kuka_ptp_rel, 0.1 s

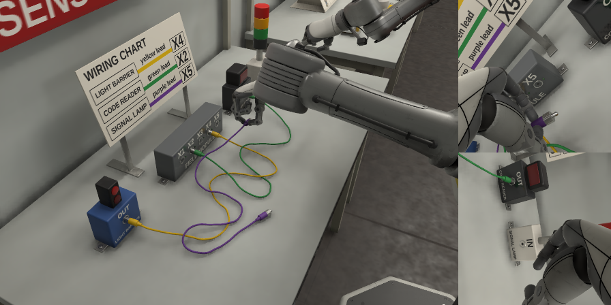R joints 81 105 -103 134 28 -47 43, 556 -482 152, 25 -51 -82, 91 42 1, 12, tips 16 30 122, 18 71 124, 7 47 80, -11 44 71. L joints 101 21 -100 98 62 -81 100, 645 -80 85, -1 26 -97, -100 1 1, 0, tips 18 -39 122, 19 -63 123, 7 -48 68, -11 -46 60. Torso joints 681. Camera 336 808 731, 29 -72 -62, -93 -38 0

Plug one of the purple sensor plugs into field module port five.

R: PTP_REL {A1 0.01, A2 -0.01, A3 0.01, A4 0.03, A5 0.01, A6 -0.05, A7 0.00}
R: GRIP(12.7)
L: PTP_REL {A1 -0.63, A2 -3.88, A3 0.29, A4 -4.18, A5 0.93, A6 -1.57, A7 1.85}
L: GRIP(0.0)
